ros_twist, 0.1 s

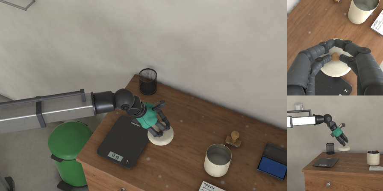R 169 910 173, 8 57 -82, 99 -13 0, 0, tips 18 -6 145, 18 4 145, -18 16 146, -18 -15 146. Camera 968 603 1438, -60 17 -78, 30 95 -2

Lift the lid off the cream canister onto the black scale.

twist: {linear: {x: -0.141, y: -0.175, z: -0.005}, angular: {x: 0.03, y: 0.05, z: 0.20}}
gripper: {position: 0.000}
thumb: {thumb_x: 0.000, thumb_y: 0.000, thumb_z: 0.000}
index: {index_x: 0.000, index_y: 0.000, index_z: 0.000}
middle: {middle_x: 0.000, middle_y: 0.000, middle_z: 0.000}
ring: {ring_x: 0.000, ring_y: 0.000, ring_z: 0.000}
